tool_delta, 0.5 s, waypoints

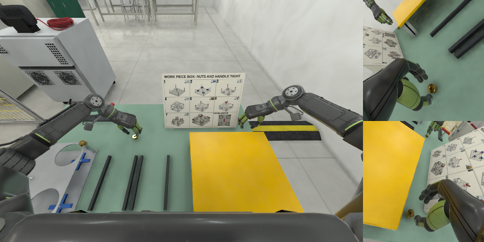R 342 510 368, -2 100 -8, -98 0 18, 36, tips 15 21 124, 24 72 126, 6 72 126, -10 40 66, -21 39 60. L -260 544 346, 1 100 1, -99 1 10, 35, tips 15 -22 124, 23 -72 126, 7 -72 125, -10 -40 66, -22 -39 59. Base. Head 0 52. Camera 592, 0 79 62, 100 0 0

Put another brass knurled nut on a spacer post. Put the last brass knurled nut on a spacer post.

R497498565500499500499t500500500i500500500m500500500l501500499 L503498530500500500501t500500500i500500500m500500500r500500500l500500500 B500500500
